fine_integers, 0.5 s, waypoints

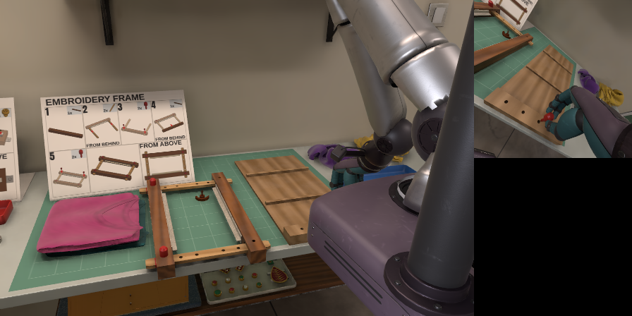R 367 -89 93, 0 0 -100, 99 -11 0, 9, tips 14 33 124, 24 59 126, 6 55 125, -10 43 56, -22 42 51. Base. Camera -244 441 538, 85 -35 -40, -37 -93 2
36748,-8899,9276,-23411,-20924,-45,872,1431,3331,12385,2374,5899,12553,630,5505,12524,-999,4303,5584,-2198,4181,5054,0,0,0

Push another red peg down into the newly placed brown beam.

40371,-6626,10070,-23411,-20927,-43,0,1419,4745,11966,2163,4836,12166,615,4976,12292,-1009,4345,5583,-2127,4102,5120,-8,-7,0
